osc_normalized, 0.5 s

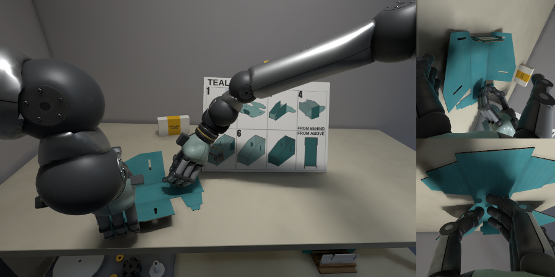R 558 95 32, -2 58 -82, -100 -4 -1, 3, tips 0 -11 145, 23 10 147, 0 10 147, -23 10 147. L 484 217 89, 66 2 -75, 75 2 66, 126, tips 0 87 137, 23 -86 139, 0 -86 139, -23 -86 139. Base. Camera 149 141 409, 81 -28 -52, -30 -95 6

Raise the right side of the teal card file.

[0.000, 0.000, 0.000, 0.000, 0.000, 0.000, 0.95, 0.000, 0.000, 0.000, 0.000, 0.000, 0.000, 0.000, 0.000, 0.000, 0.000, 0.000, 0.000, 0.079, 0.005, 0.063, -0.001, 0.030, 0.001, -1.00, 0.000, 0.000, 0.000, 0.000, 0.000, 0.000, 0.000, 0.000, 0.000, 0.000, 0.000, 0.000, 0.000, 0.000, 0.000]
